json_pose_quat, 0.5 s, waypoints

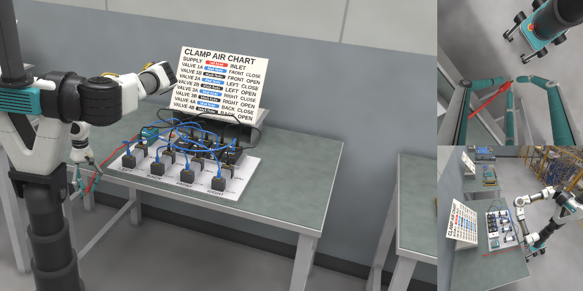R 353 54 800, 0 0 -100, -38 93 0, 35, tips 0 -23 200, 21 11 199, -21 11 200. Base. Camera -938 -674 1803, 86 14 -48, 19 -98 5
{"arm": {"position": [0.353, 0.054, 0.800], "rotation": [0.002, 0.193, -0.981, -0.001], "gripper": 0.035, "thumb": [0.000, -0.023, 0.200], "index": [0.021, 0.011, 0.199], "middle": [-0.021, 0.011, 0.200]}, "base": [0.000, 0.000, 0.000]}

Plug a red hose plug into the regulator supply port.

{"arm": {"position": [0.365, 0.049, 0.830], "rotation": [0.123, 0.191, -0.973, -0.039], "thumb": [0.000, -0.024, 0.199], "index": [0.021, 0.012, 0.199]}}
